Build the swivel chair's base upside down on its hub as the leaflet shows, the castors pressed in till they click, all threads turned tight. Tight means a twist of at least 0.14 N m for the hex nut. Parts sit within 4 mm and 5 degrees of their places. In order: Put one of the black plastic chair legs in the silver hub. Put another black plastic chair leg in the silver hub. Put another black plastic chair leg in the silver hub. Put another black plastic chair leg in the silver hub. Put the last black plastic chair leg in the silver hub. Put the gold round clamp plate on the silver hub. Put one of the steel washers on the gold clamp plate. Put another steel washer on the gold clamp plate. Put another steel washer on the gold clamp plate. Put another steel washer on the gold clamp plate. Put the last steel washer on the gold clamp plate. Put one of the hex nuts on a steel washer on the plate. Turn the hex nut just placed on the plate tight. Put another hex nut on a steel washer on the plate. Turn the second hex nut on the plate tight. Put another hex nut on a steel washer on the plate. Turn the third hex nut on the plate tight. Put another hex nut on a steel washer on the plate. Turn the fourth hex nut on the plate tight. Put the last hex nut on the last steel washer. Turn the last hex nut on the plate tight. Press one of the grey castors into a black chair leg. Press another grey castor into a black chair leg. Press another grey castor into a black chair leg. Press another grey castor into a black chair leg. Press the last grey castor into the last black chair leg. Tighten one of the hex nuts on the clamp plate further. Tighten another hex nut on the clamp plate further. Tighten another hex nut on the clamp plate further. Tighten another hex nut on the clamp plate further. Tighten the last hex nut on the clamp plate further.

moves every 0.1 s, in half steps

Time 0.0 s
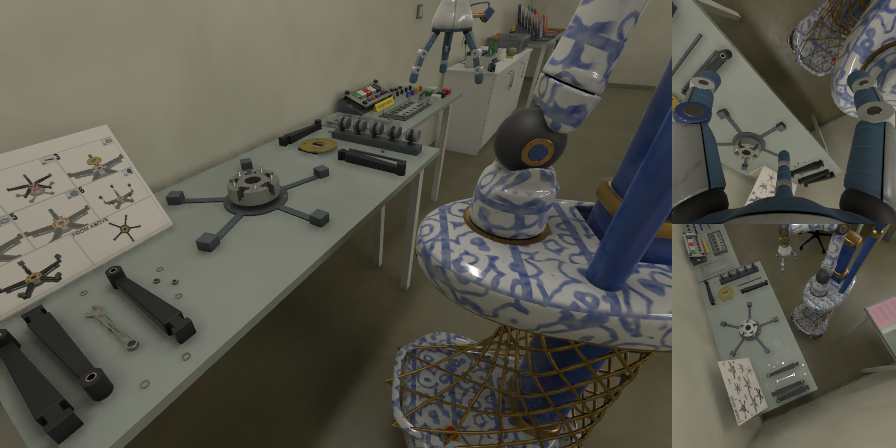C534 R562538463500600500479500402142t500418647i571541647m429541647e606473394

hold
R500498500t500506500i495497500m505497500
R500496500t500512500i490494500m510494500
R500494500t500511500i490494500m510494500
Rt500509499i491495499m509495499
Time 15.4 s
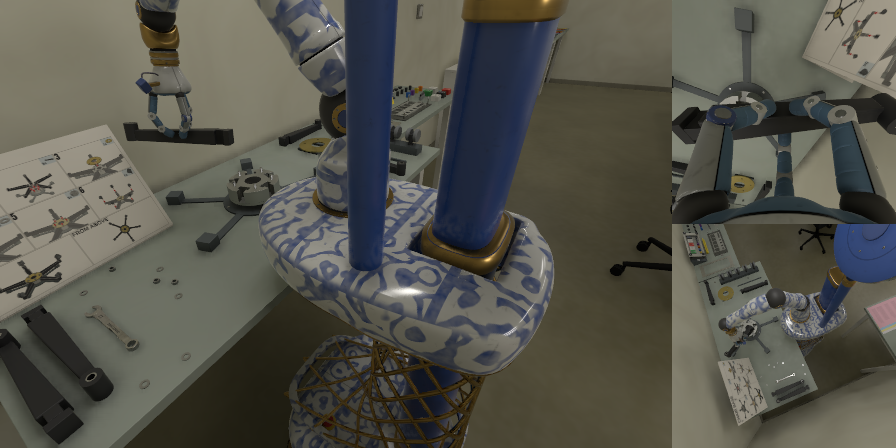C534 R399565452493599490422500562029t500481645i516507644m473517647e459469408

R462542592501490504500
R466564580501490504500
R475584562501490504500
R482594544501488504500
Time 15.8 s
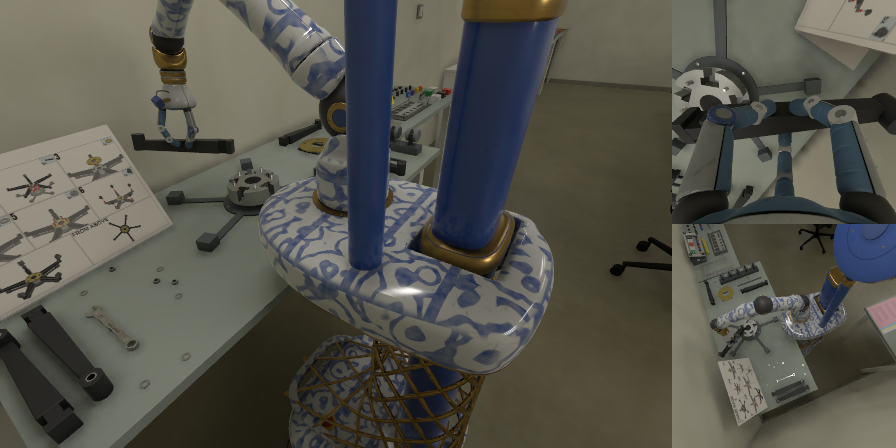C534 R392580470491599488416499555030t500481645i516507644m473517647e448482421

R489592522501490504500
R494582509501492504500
R498560501t499501500m517491493
R500538500501498502500t499501500
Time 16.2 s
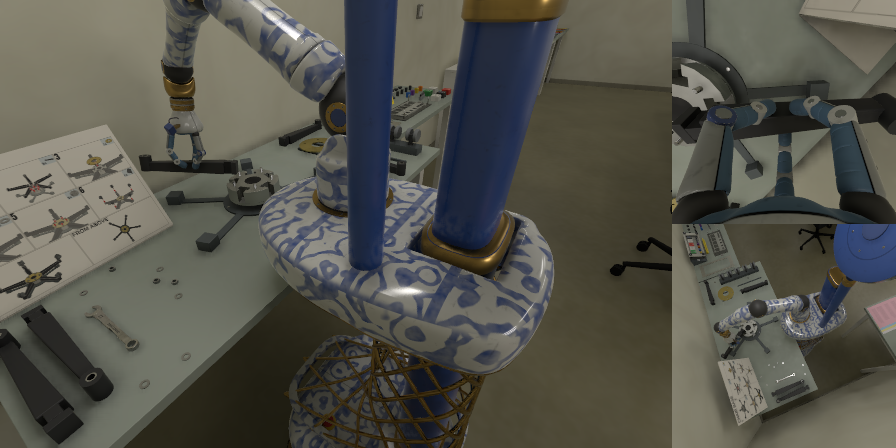C534 R391596473490599487414497551030t500481645i516507644m473517647e444491428

R500518500t499501500
Rt499501499
hold
R500498497
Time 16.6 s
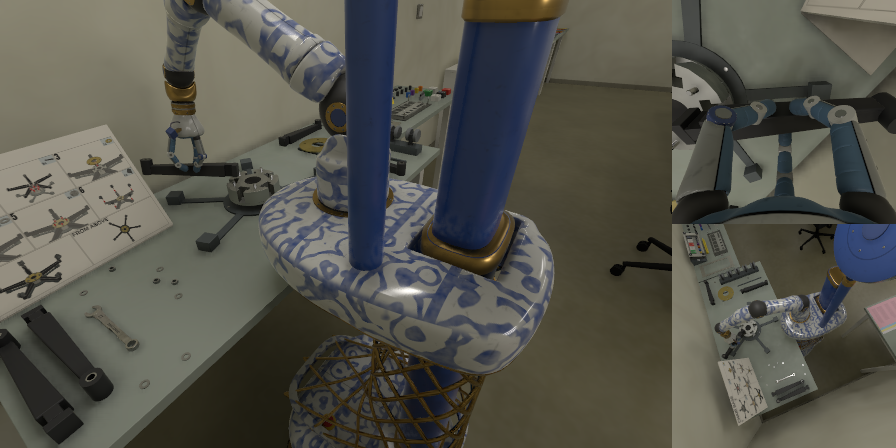C534 R391597473490599488414497550030t500481645i516507644m473517647e443492428

hold
R496502498504506499500
R490504497507512500500
R492508499t499501500
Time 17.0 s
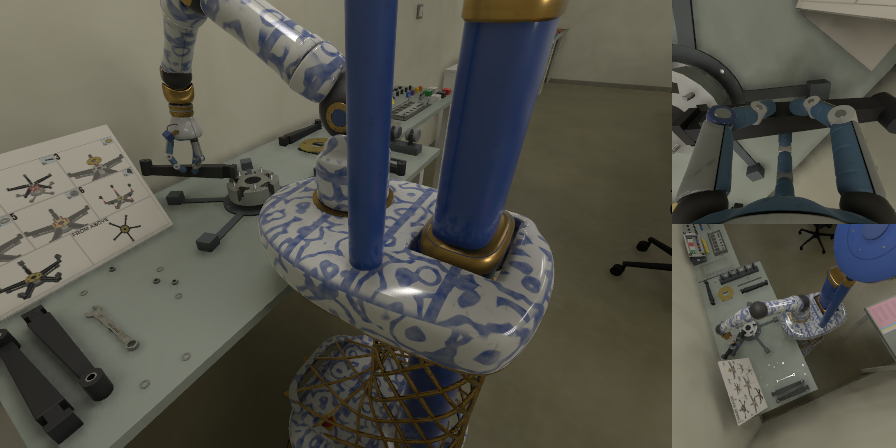C534 R389598472489599491416496555030t500481645i516507644m473517647e442492427

R498510501499504498500t499501500
R501512502497500500500t499501500
R501512502t499501500
R502508503
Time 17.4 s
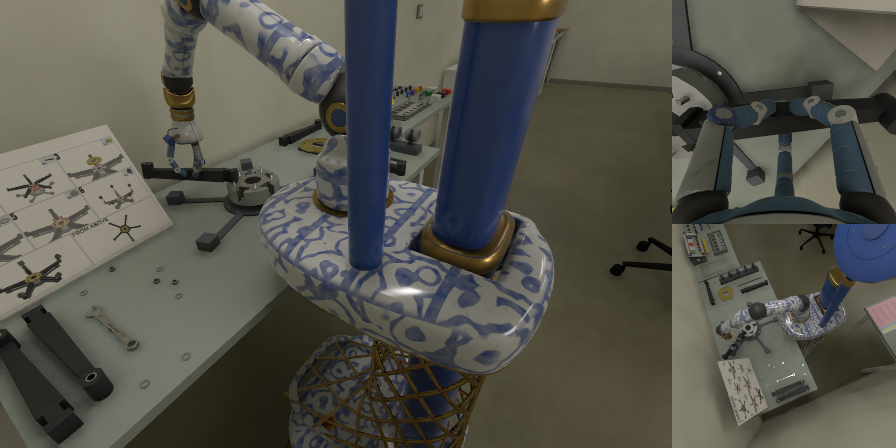C534 R389601473490599490416497555030t500481645i516507644m473517647e442494428

R503506505
R503504505500498500500
R503504505
R501506502504496499500
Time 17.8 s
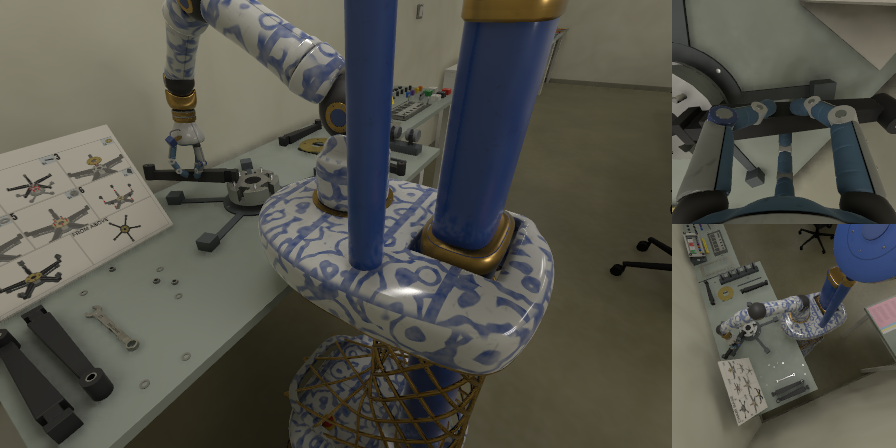C534 R390603474490599490416497554030t500481645i516507644m474518647e441495429

R500508497510496500500
R501510494513502501500
R503512493516508501500
R501516494516506501500
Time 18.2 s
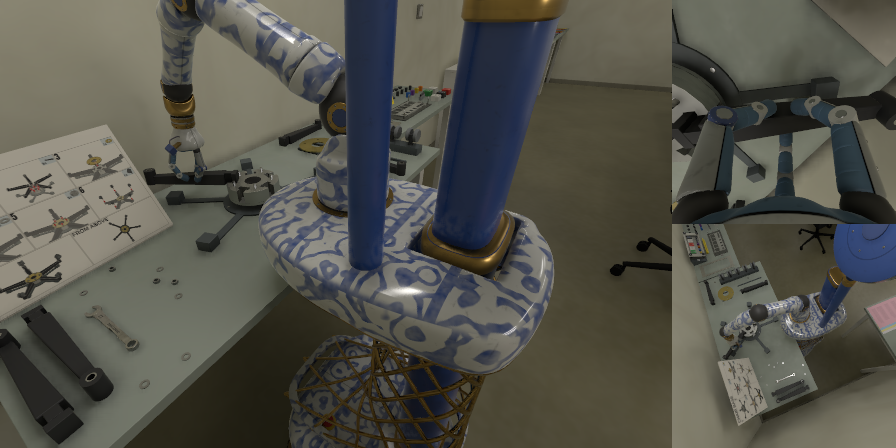C534 R390605473489599500417491555030t500481645i517508644m474519647e440494425

R501518494513502501500
R500522497506500498500
R502526499502500496500
R500524500501500494500e480528492
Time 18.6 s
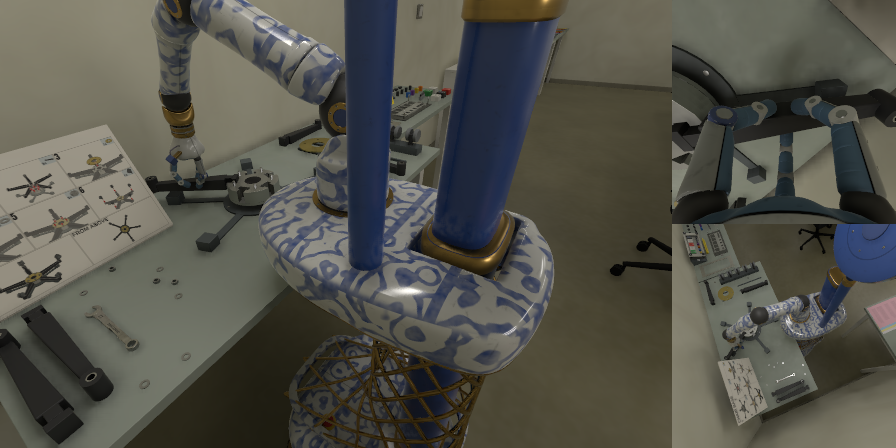C534 R390611472491600504417491555030t500481645i517508645m474519647e438496423

R497520500501500492500e478530489
R494516499502500489500t499500500i492503497
R496508501501500487500
Rt499501499
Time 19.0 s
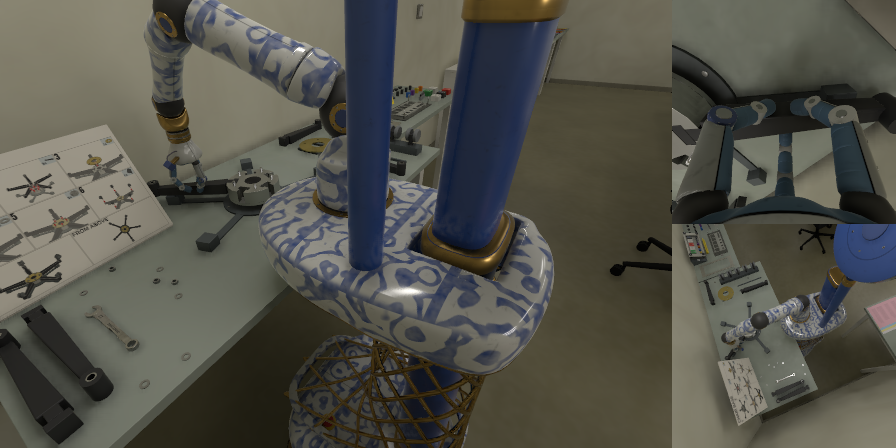C534 R389614473499600504416497555030t500480646i516507644m474518647e434502421

R499500498t499501499i493504498
Rt499501499
hold
R500500500i496501499m513493495
Ri498501500m504498499
Rt500499500i500501500m499500500
Ri501502500m499501500
Rt500498500i502502500m499501500
Rt500497500i503502500m499501500
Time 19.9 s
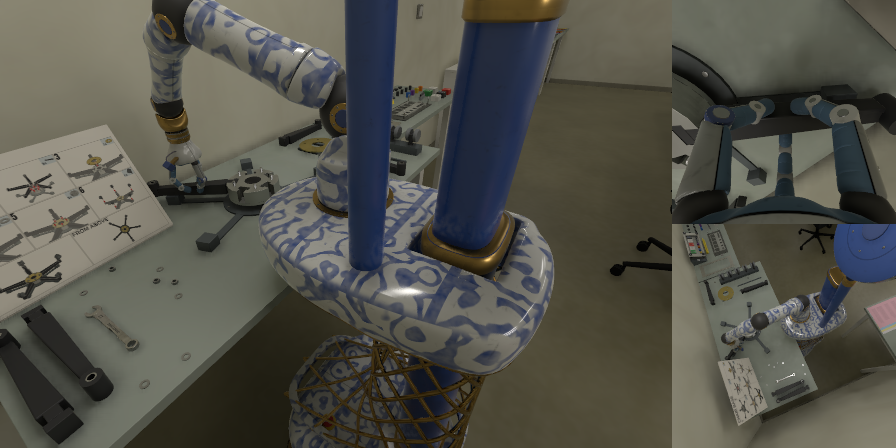C534 R389614472499600504416497555034t500478645i518507644m471519648e433502420

Rt500492500i507505501m496502499
Rt500488501i512509502m493503499
Rt500489501i510508502m495501499
Ri507506502m499499500
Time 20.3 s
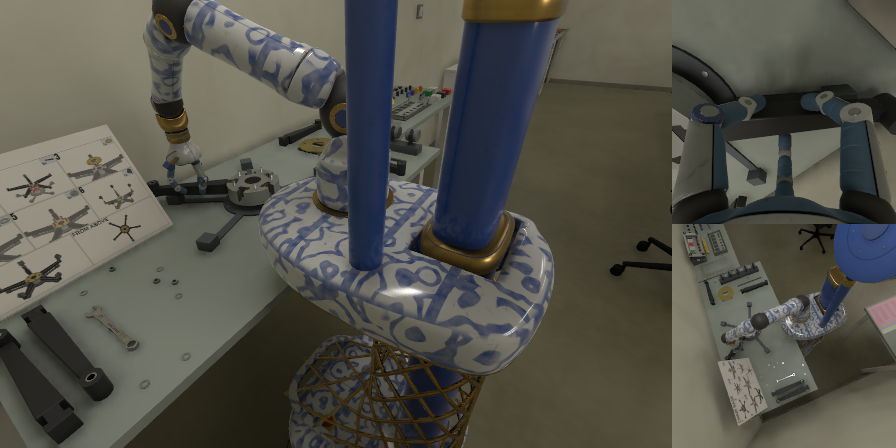C534 R389614472499600504416497555053t500468646i528514645m466521647e433502420

Rm502497500
Rm503497500
Rt500499500
Ri501501500
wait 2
R502482499
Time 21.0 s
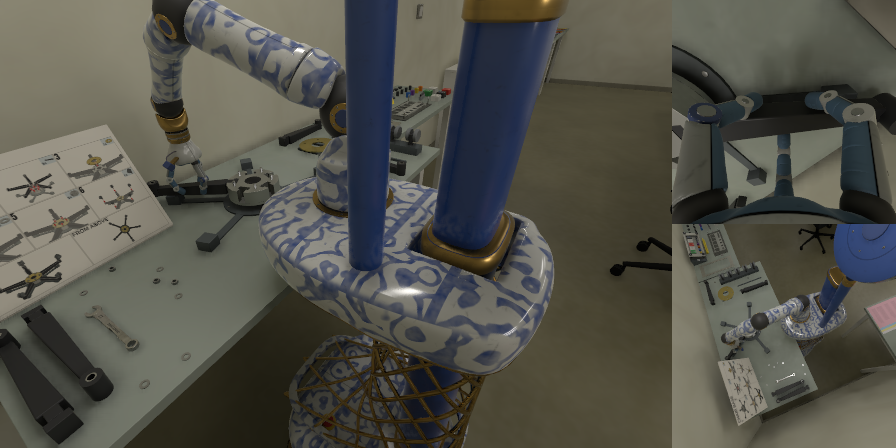C534 R389614472499600504416497555056t500464646i531518646m469518647e433502420

R502464496
R512454482
R522454462
R538468439
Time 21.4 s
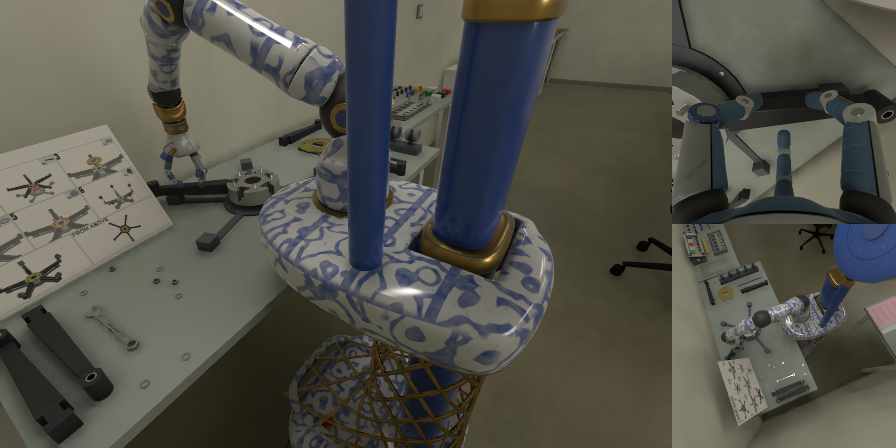C534 R390607470499600505416497555056t500464646i531518646m469518647e436494416

R547486421
R546498409
R534500405
R512500402
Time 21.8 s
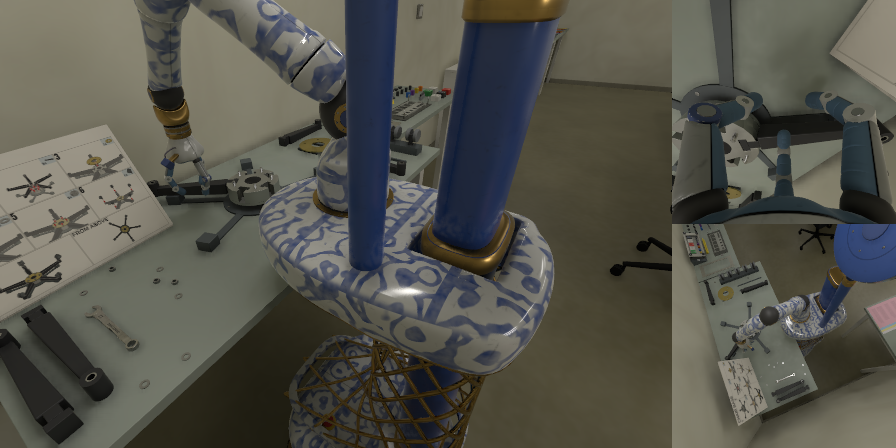C534 R399604453499600505416496555056t500464646i531518646m469518647e442484406

R490500402
R466500406
R452500414
R448504426e483520451
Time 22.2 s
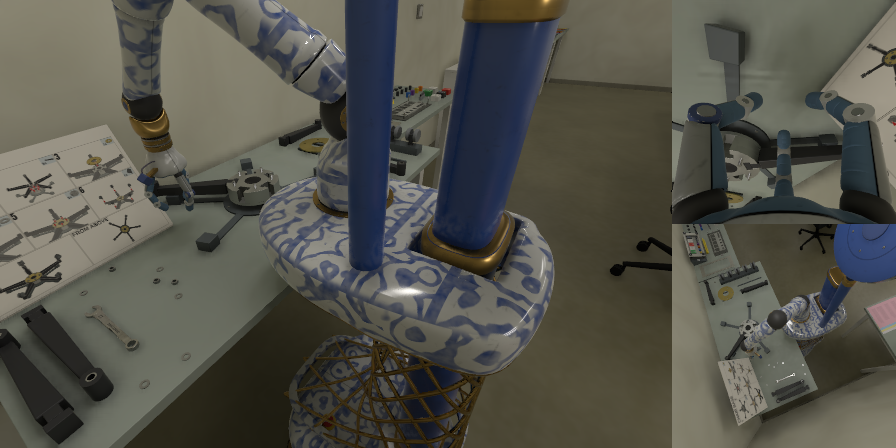C534 R396604433499600505416497555056t500464646i531518646m469518647e441483394

R455506439e484522460
R468510459e487518475
R480512475
R492508489
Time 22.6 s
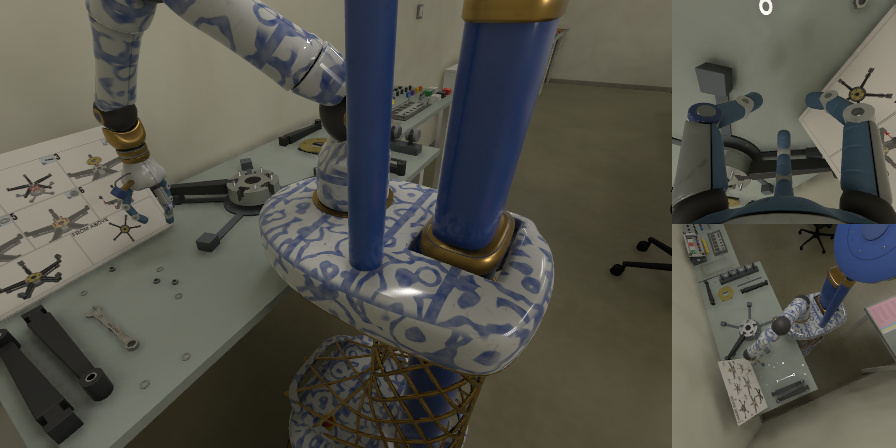C534 R387606421500600505416497555056t500464646i531518646m469518647e438487388

R497502495
hold
hold
B501501500
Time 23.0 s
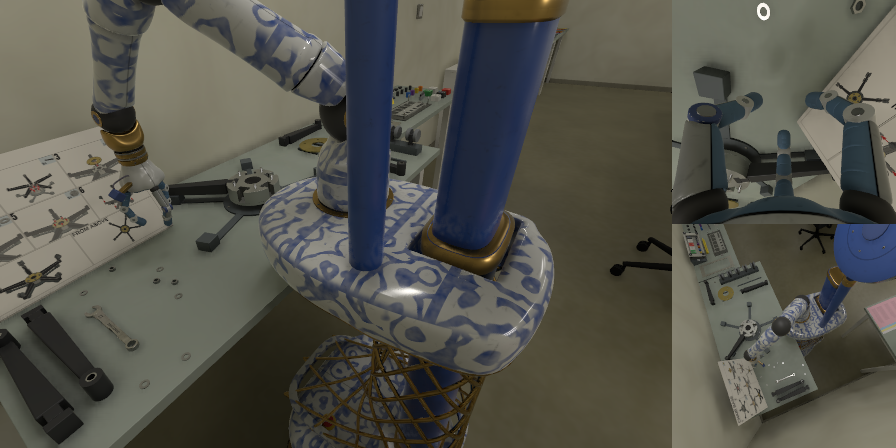C534 R387606420500600505416497555056t500464646i531518646m469518647e438487388

B506507500
B513517500
B518523500
B517521500
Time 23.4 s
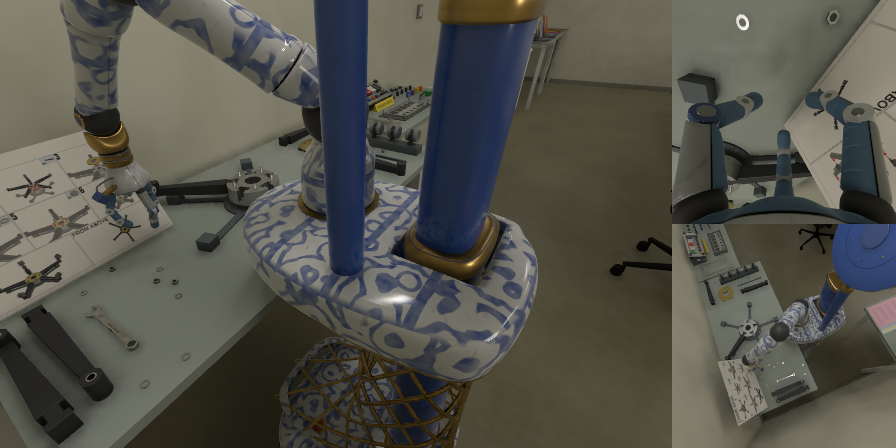C534 R378606418500600505416497555056t500464646i531518646m469518647e431487386

hold
hold
hold
hold
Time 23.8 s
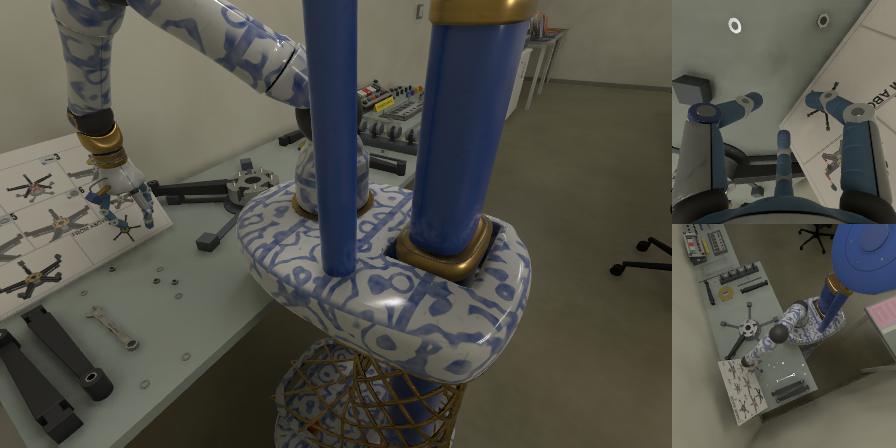C534 R377606418500600505416497555056t500464646i531518646m469518647e428487385

hold
hold
R502496499
R500486490500502500500
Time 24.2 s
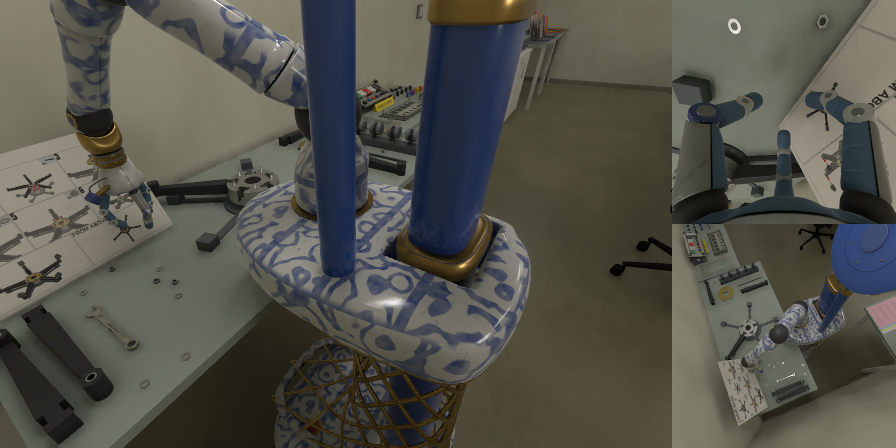C534 R377606417500600505416497555056t500464646i531518646m469518647e428487385

R498474477502506499500
R498470448503510498500
R496474422503514498500
R495480403503514498500
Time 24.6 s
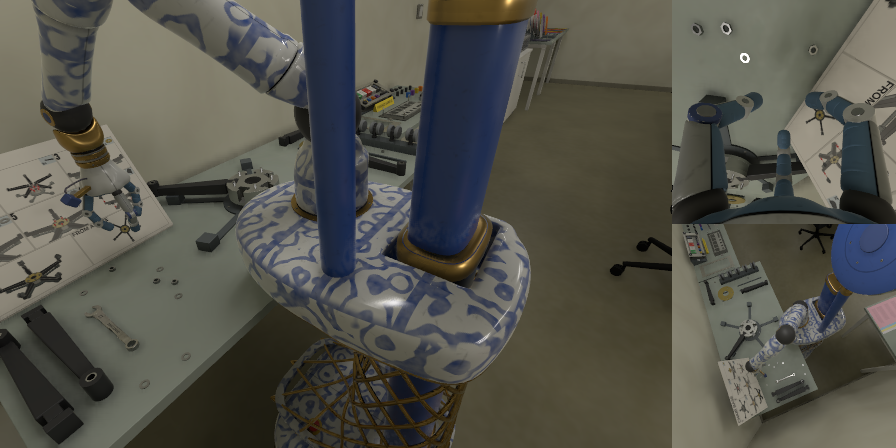C534 R376600405501600507421497561056t500464646i531518646m469518647e431484377

R495486396505516497500
R496492393505516497500
R495496391505516497500
R495498391503516498500
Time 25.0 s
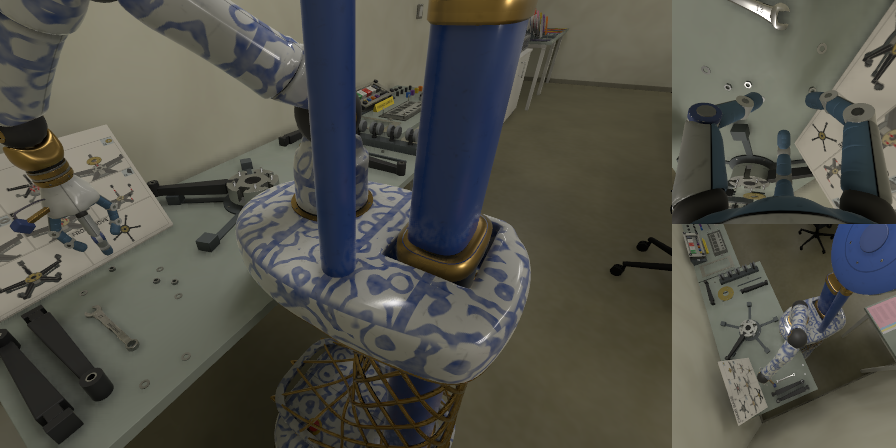C534 R375598382505599510429496570056t500464646i531518646m469518647e435486363

R495500391503516498500
R496500393504516499500e516528435
R496500393506516498500
R495500391506516498500
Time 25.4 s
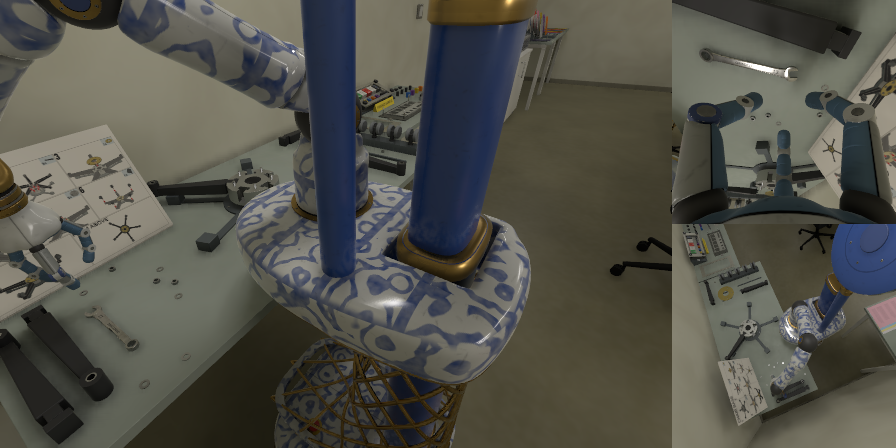C534 R374598360507599514437494578056t500464646i531518646m469518647e438491349

R495502391504516499500
R495504391504516499500
R495506391504516499500
R496512393504516499500
